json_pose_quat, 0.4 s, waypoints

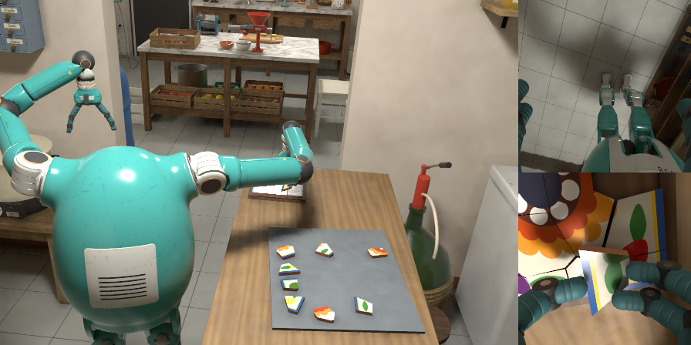R 395 -596 54, -1 0 -100, -43 -90 0, 24, tips 0 -22 130, 12 25 132, -12 13 128. L 421 128 313, 0 0 -100, 0 -100 0, 126, tips 0 75 145, 12 -74 147, -12 -74 147. Base. Camera -1266 -129 993, 87 -18 -46, -18 -98 4
{"right": {"position": [0.395, -0.596, 0.054], "rotation": [0.001, 0.975, -0.223, -0.003], "gripper": 0.024, "thumb": [0.000, -0.022, 0.130], "index": [0.012, 0.025, 0.132], "middle": [-0.012, 0.013, 0.128]}, "left": {"position": [0.421, 0.128, 0.313], "rotation": [0.001, -1.000, 0.000, 0.000], "gripper": 0.126, "thumb": [0.000, 0.075, 0.145], "index": [0.012, -0.074, 0.147], "middle": [-0.012, -0.074, 0.147]}, "base": [0.000, 0.000, 0.000]}

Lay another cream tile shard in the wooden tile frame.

{"right": {"position": [0.400, -0.596, 0.048], "rotation": [0.001, 0.975, -0.222, 0.001], "gripper": 0.009, "thumb": [0.000, -0.016, 0.126], "index": [0.012, 0.013, 0.127]}, "left": {"position": [0.420, 0.128, 0.314], "rotation": [0.000, -1.000, 0.000, 0.000]}}
